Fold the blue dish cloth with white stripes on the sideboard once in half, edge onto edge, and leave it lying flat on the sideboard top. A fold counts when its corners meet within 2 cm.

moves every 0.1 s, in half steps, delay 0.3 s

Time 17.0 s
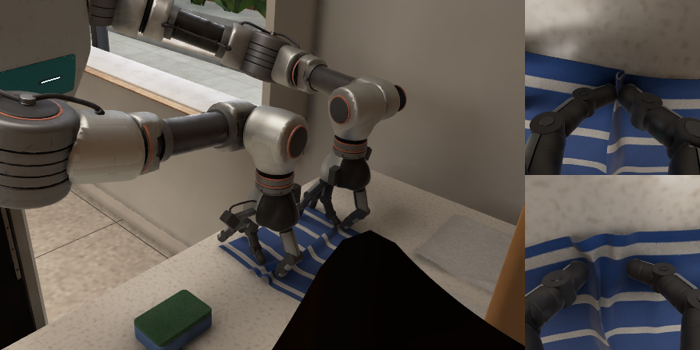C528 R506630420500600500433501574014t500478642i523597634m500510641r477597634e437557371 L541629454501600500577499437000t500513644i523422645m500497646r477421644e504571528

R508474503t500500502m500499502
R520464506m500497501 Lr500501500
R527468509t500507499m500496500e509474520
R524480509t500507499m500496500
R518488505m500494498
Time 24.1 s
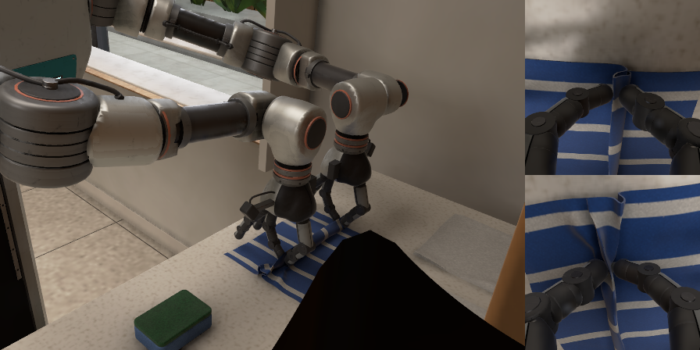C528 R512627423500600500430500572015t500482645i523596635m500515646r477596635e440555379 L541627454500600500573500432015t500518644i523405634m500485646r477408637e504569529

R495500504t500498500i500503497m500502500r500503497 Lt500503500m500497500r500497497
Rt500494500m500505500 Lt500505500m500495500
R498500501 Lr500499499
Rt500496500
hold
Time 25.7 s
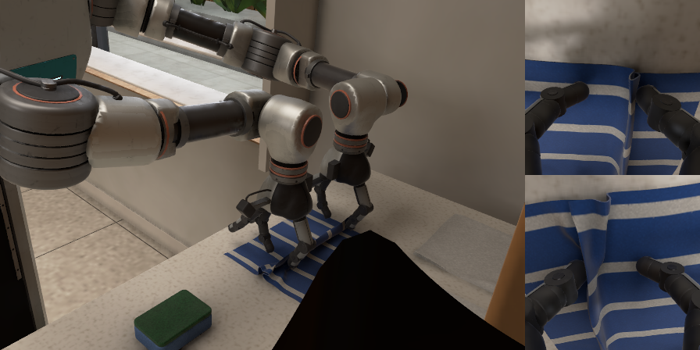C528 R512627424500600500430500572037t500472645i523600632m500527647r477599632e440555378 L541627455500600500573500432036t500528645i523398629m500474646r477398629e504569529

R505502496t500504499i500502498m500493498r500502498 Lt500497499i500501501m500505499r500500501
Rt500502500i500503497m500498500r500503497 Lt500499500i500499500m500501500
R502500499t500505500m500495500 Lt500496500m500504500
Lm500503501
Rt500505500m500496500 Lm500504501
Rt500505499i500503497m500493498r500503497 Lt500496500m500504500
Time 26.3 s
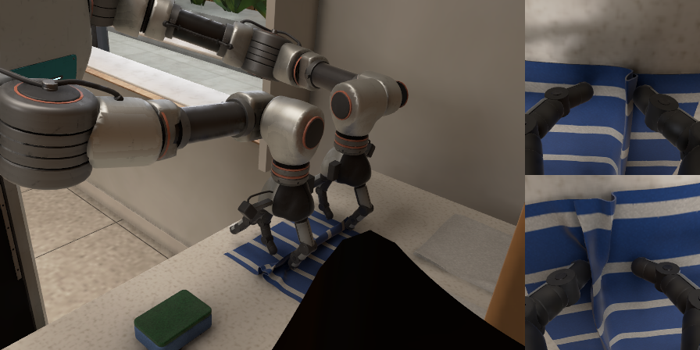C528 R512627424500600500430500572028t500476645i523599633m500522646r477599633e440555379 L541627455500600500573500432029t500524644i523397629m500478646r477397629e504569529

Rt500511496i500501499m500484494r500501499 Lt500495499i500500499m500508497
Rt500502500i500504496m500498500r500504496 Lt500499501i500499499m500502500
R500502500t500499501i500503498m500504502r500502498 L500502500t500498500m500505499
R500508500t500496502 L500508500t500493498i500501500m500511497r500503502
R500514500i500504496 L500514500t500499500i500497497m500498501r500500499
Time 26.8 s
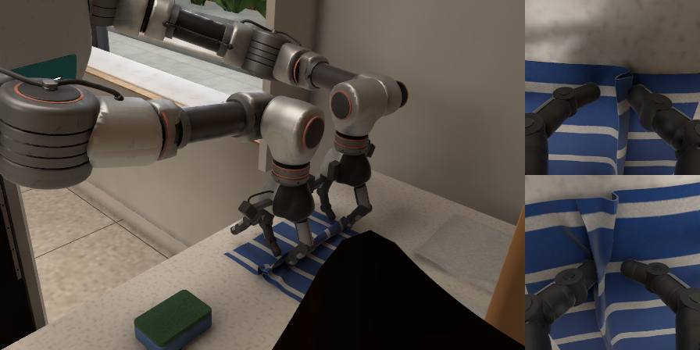C528 R512627424500600500430500572009t500484643i523597634m500510643r477597634e440555379 L541627455500600500573500432017t500520644i523400632m500485645r477398629e504569529

R500516500i500503497 L500516500r500499499
R500512500 L500514500t500503501i500497498
R498510501m500501500 Li500497498
R500510500 Lt500504502i500496496m500495501
Rt500499501m500502501 L500512500t500504502i500497498m500495501
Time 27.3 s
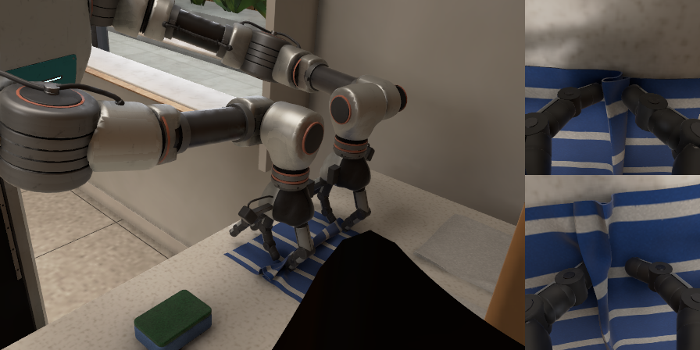C528 R512629424500600500431500572019t500481645i523602630m500517646r477596635e440557379 L541629455500600500574500432013t500517644i523401632m500486646r477397629e504570529

Rt500504501m500497501r500507494 Lt500498501m500502501
hold
Rt500505500m500496500 Lt500497501
Rt500505500m500495500 Lt500497501m500504501
Rt500505500m500495500 Lt500497501m500504501
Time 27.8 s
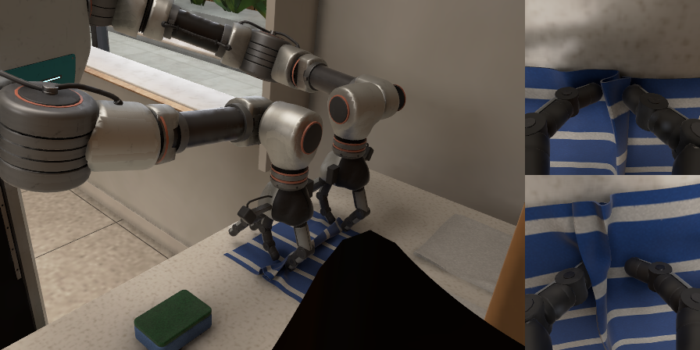C528 R512629424501600500431501572016t500482645i523602629m500516647r477599633e440557379 L541629455500600499574499432013t500516644i523398630m500486646r477397629e504570529

Rt500505500m500495500 Lt500496500m500504500
Rt500505500m500495500 Lt500496500m500505500
Rt500505500m500495500 Lt500501500m500505500
Rm500495500
Rt500499500m500495500 Lt500496499i500501501m500506498r500501501
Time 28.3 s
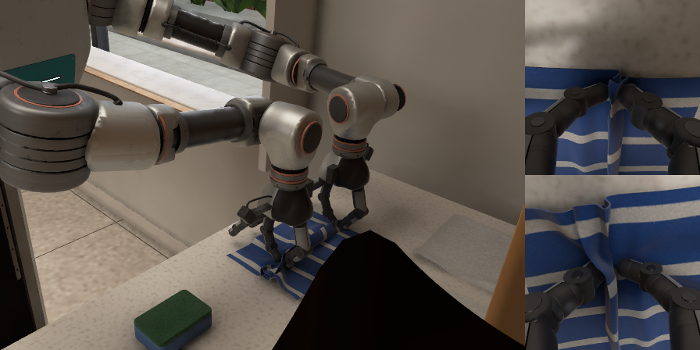C528 R512629424501600500431501572003t500488645i523602629m500510646r477601631e440557379 L541629455500600499573499432004t500513645i523398629m500491646r477397629e504570529

Rt500499500m500497500 Lt500489496i500505504m500514493r500505504
Rt500507497i500499501m500490495r500501499 Lt500483493i500506505m500522487r500506505
Rt500514494i500495504m500482490r500498502 Lt500483493i500506505m500523487r500506505
Rt500518492i500494505m500475486r500494505 Lt500484493i500506505r500506505
Ri500494505m500475486r500492506 Li500506505r500506505
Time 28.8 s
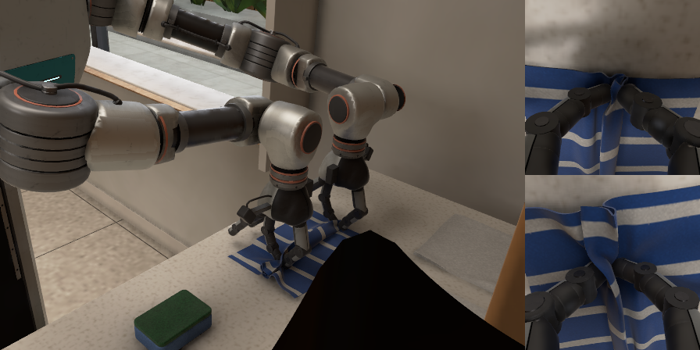C528 R512629424500600500430500572000t500489645i523602630m500507647r477601631e440557379 L541629455500600499573499432000t500512644i523401632m500494645r477401632e504570529

Ri500494505r500492506 Li500507505r500507505
Rt500517492i500493505r500494505 Li500507504r500507504
Ri500493505r500493504 Li500506504r500504503
Ri500493504r500496503 Li500507504r500505503
R498502501i500493504r500499501 L502504504i500507504r500505503
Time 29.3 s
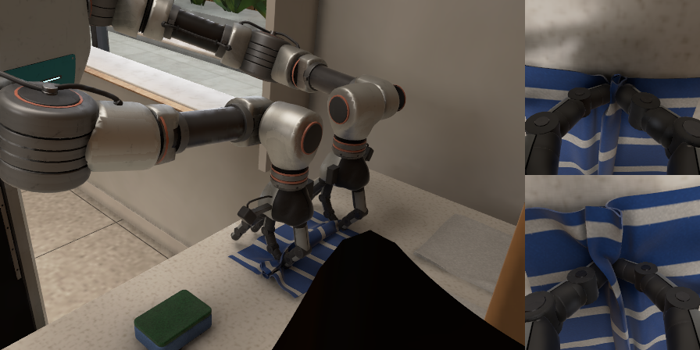C528 R512629424500600500431500572000t500490644i523593637m500507646r477592638e440557379 L541629454500600499573499432000t500511644i523411639m500494646r477411640e504570529

R497488504i500493504 L500490504i500504502r500502501
R493470508501498502500i500493504 L494472510504500503500i500503501r500502501
R483454515504498505500i500494503 L482454518504502505500i500502501r500502501
R472446525509498509500e502468490 L470444525508502507500i500503501
R464442535513498514500e500472491 L463442533512502512500i500503501r500502501
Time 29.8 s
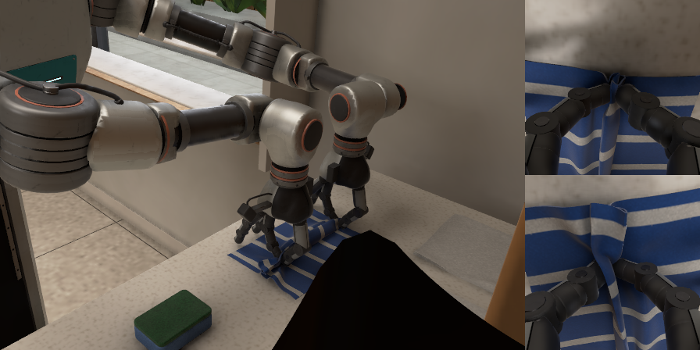C528 R512626425500600500430500571000t500490645i523583643m500507646r477587641e440555378 L541627456499600501574501432000t500511644i523418644m500494646r477415642e504569530

R461444539516498515500i500498501e500480491 L461446539515502517500
R461452539517498516500 L463450538516502519500r500502501e508462512
R466460532514498515500 L467460533514502515500e510454511
R475472523510498513500 L477470522512500512500e507460506
R486484513 L486482513e505472502
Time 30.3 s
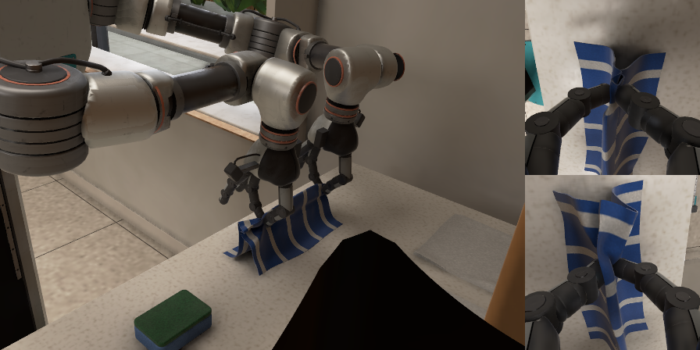C528 R501610435487598513430482569000t500490644i523578645m500507646r477587641e440549375 L530610466487598513571518432000t500511644i523422645m500494646r477418644e505561535

R495494504502500504500
Lr500501500
R502500499501500502500 L500500500501500502500
Lr500501500
Lr500502501
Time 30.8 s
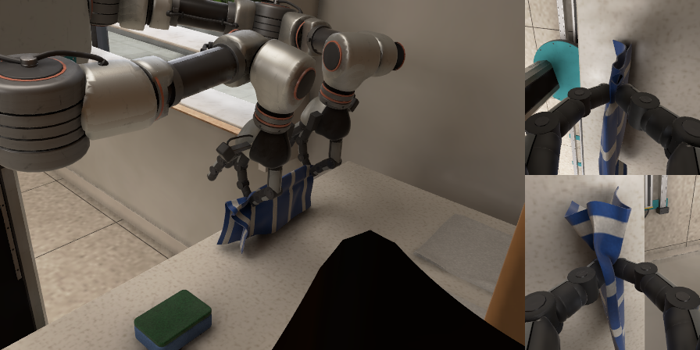C528 R498607438483597517430476568000t500490644i523578645m500507646r477587641e440548375 L527607469483597517570524433000t500511644i523422645m500494646r477419644e507555536

hold
Lr500502501
hold
hold
hold
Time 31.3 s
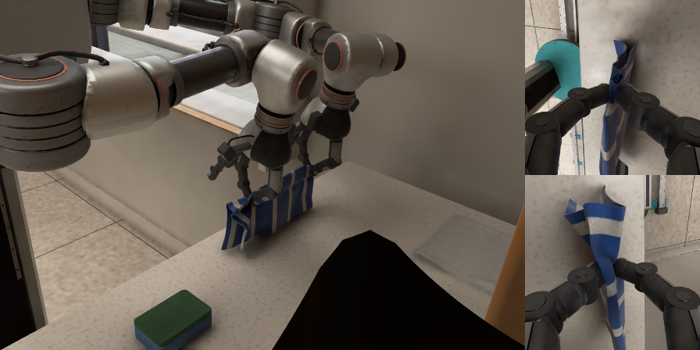C528 R498607438482597517430476568000t500490644i523578645m500507646r477587641e440548375 L527607469483597517570524433000t500511644i523422645m500494646r477422645e507555536

hold
hold
hold
hold
hold
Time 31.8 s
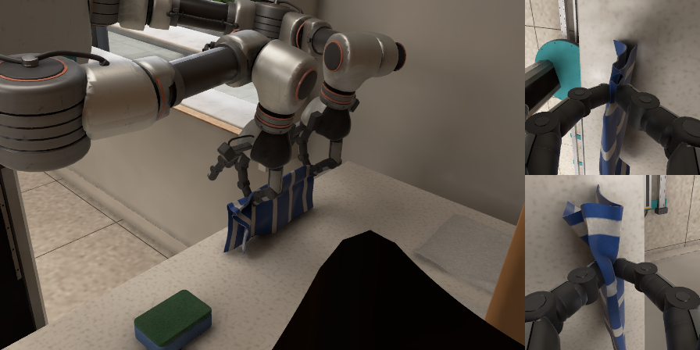C528 R498607438482597517430476567000t500490644i523578645m500507646r477587641e440548375 L527607469483597517570524433000t500511644i523422645m500494646r477422645e507555536

hold
hold
hold
hold
hold
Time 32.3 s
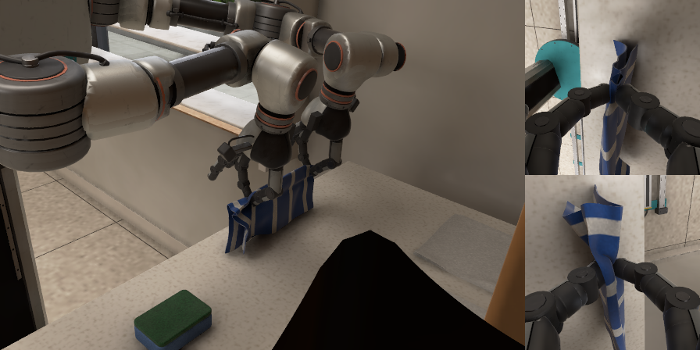C528 R498607438482597517430476567000t500490644i523578645m500507646r477587641e440548375 L527607469483597517570524433000t500511644i523422645m500494646r477422645e507555536

hold
hold
hold
hold
hold
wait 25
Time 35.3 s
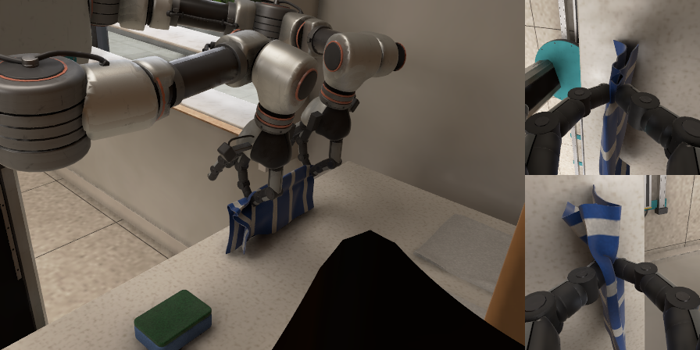C528 R498607438482597517430476567000t500490644i523578645m500507646r477587641e440548375 L527607469483597517570524433000t500511644i523422645m500494646r477422645e507555536

hold
hold
hold
hold
hold
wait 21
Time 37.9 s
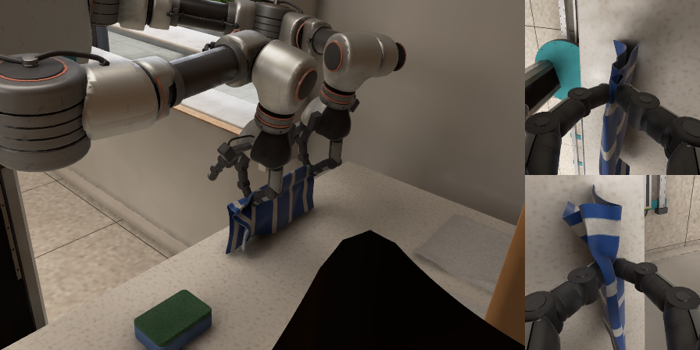C528 R498607438482597517430476567000t500490644i523578645m500507646r477587641e440548375 L527607469483597517570524433000t500511644i523422645m500494646r477422645e507555536

hold
hold
hold
hold
hold
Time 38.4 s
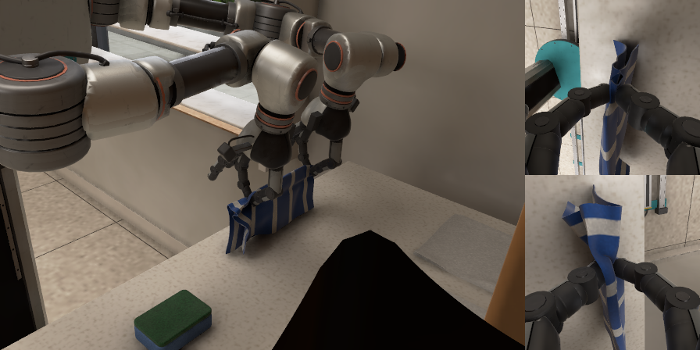C528 R498607438482597517430476567000t500490644i523578645m500507646r477587641e440548375 L527607469483597517570524433000t500511644i523422645m500494646r477422645e507555536

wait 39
R494486505 L495486504e501486506
R489474510 L491474509e502474513
R496482502499500498500 L497480504e503474505
R509498491496500497500 L507498492496502497500e503484496
R522514481496500495500 L519514480496500495500e504486489
R529526473495500494500 L529526473495500494500
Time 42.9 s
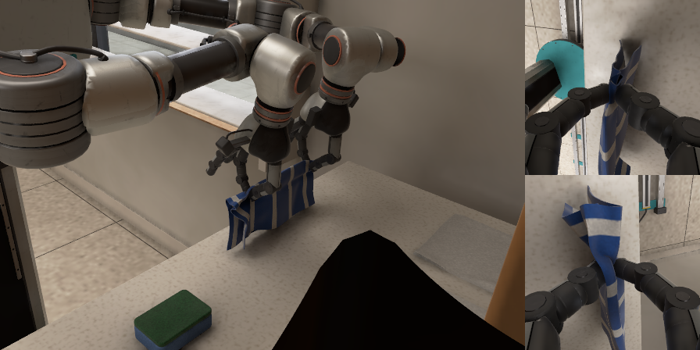C528 R497603439483597517430476567000t500490644i523578645m500507646r477587641e440546375 L526604470483597517570524433000t500511644i523422645m500494646r477422645e507551537

R535532466492500493500 L537530467492500493500
R541534461491500491500 L541534461489500492500
R545538459490500489500 L544540457490500489500
R546544456490500489500 L547544455490500489500
R546548456490500489500 L547548455490500489500
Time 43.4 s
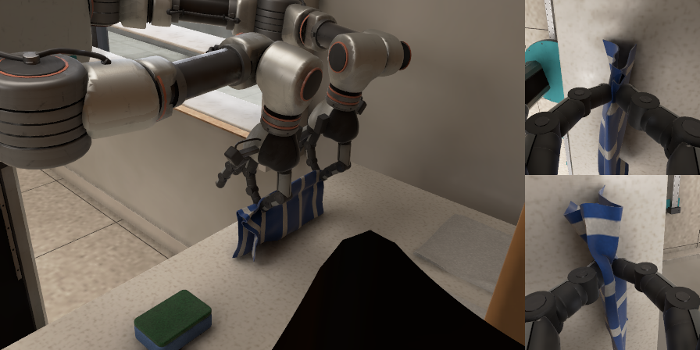C528 R506610430489599511429484569000t500490644i523578645m500507646r477587641e441548377 L534610461488599510571516431000t500511644i523422645m500494646r477422645e508551531

R544548457490500489500e504514518 L544550457490500489500
R540546463490500489500 L537544462490500489500
R532540469491500491500 L532538469491500491500
R523528478 L523530478
R515518486 L515518486498500496500
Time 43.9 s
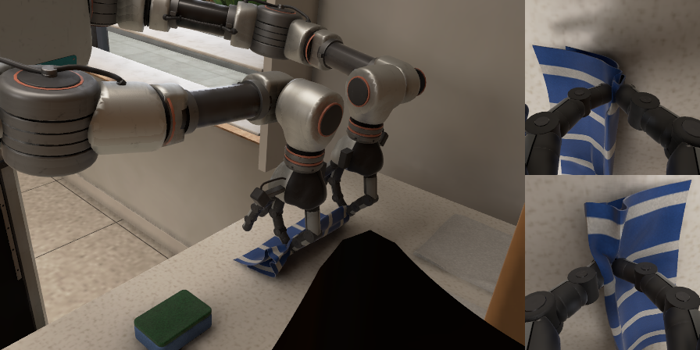C528 R517621419497600503428496569000t500490644i523578645m500507646r477587641e442553382 L546622450496600503572505431000t500511644i523422645m500494646r477422645e508557520

R507508492 L508508494
R502502499 L501502497
hold
hold
hold
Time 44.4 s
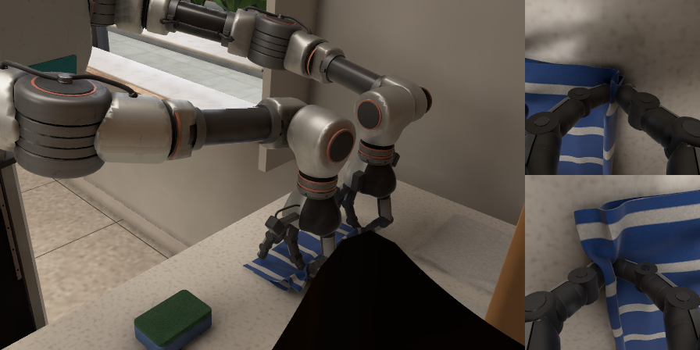C528 R522627415499600500428499570000t500490644i523578645m500507646r477587641e442556385 L551627446500600500572501430000t500511644i523422645m500494646r477422645e507559515

hold
R505500496t500515493i500501499m500477487 L503500496t500486493i500499500m500521488r500499499
R507500492t500505497i500510495m500490494r500504497 L508500494t500495497i500490495m500509494r500491495
R507500492t500491500i500514492m500508499r500510492 L509500491t500508500i500486492m500492499r500480488
R508500494t500484500i500518489m500516500 L507500492t500514501i500483489m500483501
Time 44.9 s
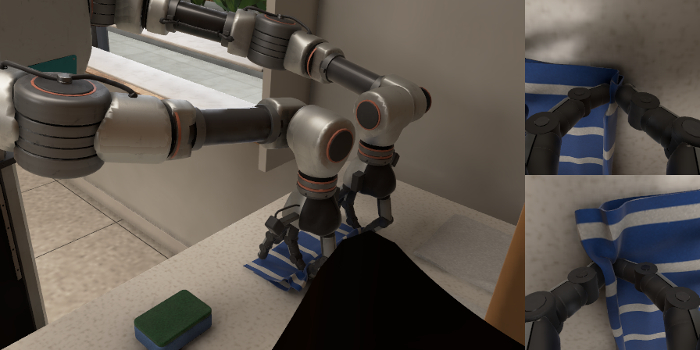C528 R522627415500600500428500570000t500490644i523578645m500507646r477587641e442556386 L551627445500600500572500430000t500511644i523422645m500494646r477422645e507559515

R509500491t500483501i500514490m500518501 L507500492t500515501i500484489m500481502r500487491
R507500492t500489501i500512491m500512502 L509500491t500510501i500488491m500487502r500491493
R508500494 L509500491m500495500
R509500491m500501500r500506495 L509500491m500499500
R513500490 L511500490
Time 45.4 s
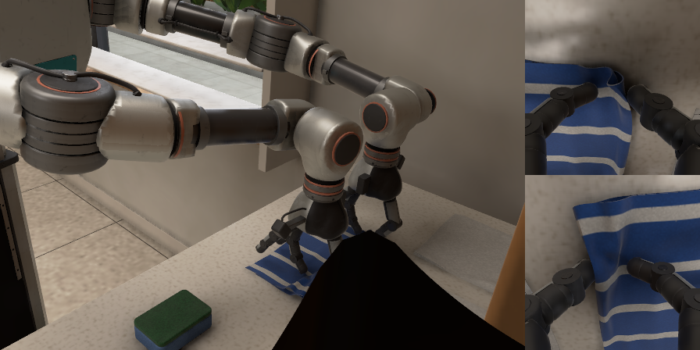C528 R524627412499600500428500570029t500476645i523599633m500523646r477592638e443556389 L553628443500600500572500430029t500524645i523400631m500477646r477401632e507559511

R515502489 L512500488
R515502489 L514502487
R514502487 L514502487
R512502488 L514502487
R511498490499500498500t500497500m500503500e503494552 L512498488t500503500m500497500
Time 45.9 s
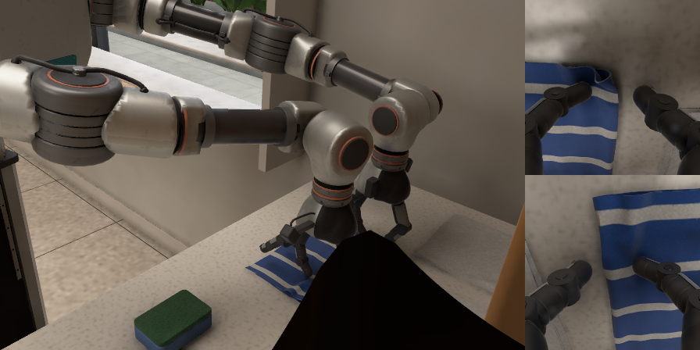C528 R527627409499600500428499569031t500474645i523603629m500524647r477594636e444556396 L556628440500600500572500430032t500526645i523398629m500476646r477397629e506558505

R506486495t500492500m500508500e505488529 L506486495t500509500m500491500
R502474499t500487500m500513500e504488480 L500474500t500514500m500486500
R490470502500500500500t500485500m500514500e498486417 L493468508t500514500m500486500
R479466501e491486393 L485466514
R469464504m500506500e487484407 L482466518
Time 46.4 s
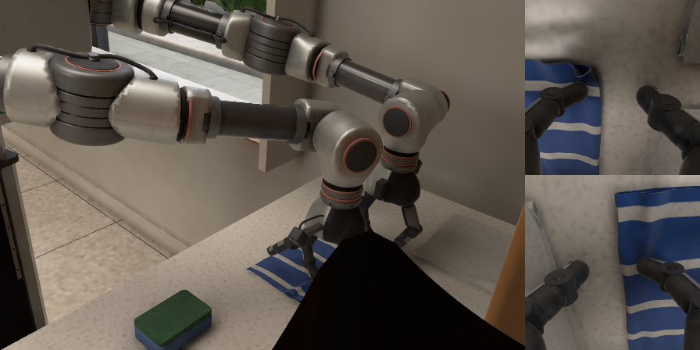C528 R530625408500600500428500569044t500468645i523603629m500531647r477594636e445554403 L559625438500600500572500430046t500532645i523398629m500469646r477397629e506556501

R450464515e479482404 L469468532
R426470526e472482400 L452470552
R417482531e471490416 L446482559t500501500
R421496529 L449496555
R450504517 L467502533
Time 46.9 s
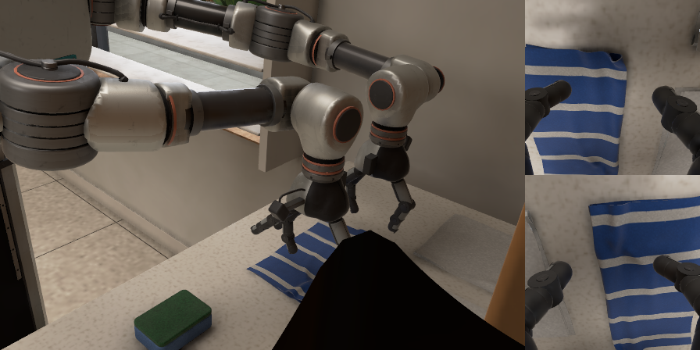C528 R516615412501600499428501570065t500458645i523603629m500541647r477594636e440549375 L550615448501600500572499430064t500542645i523398629m500459646r477397629e508553517

R483504506 L488504512
hold
L502502499
R500504500 L500502500
R504530498497500499500 L494528501497500499500
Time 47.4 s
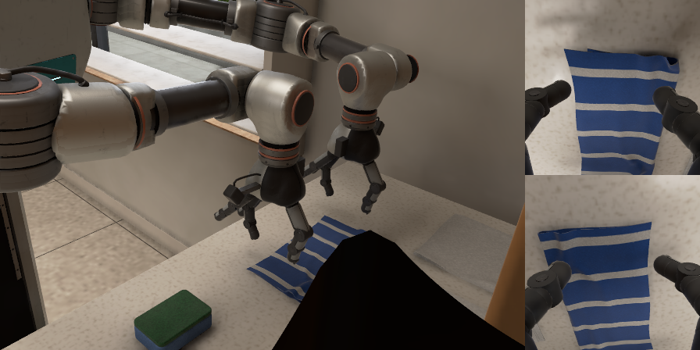C528 R507615415500600500428500570065t500457645i523603629m500541647r477594636e436549366 L544616454500600500572500430065t500542645i523398629m500459646r477397629e508554529

R507558497496500497500 L492558502496500497500
R505560497 L496560502
R502546499 L501546502
R500532500 L498534501
R498522501t500502500m500498500r500509493 L497522499t500498500m500502500
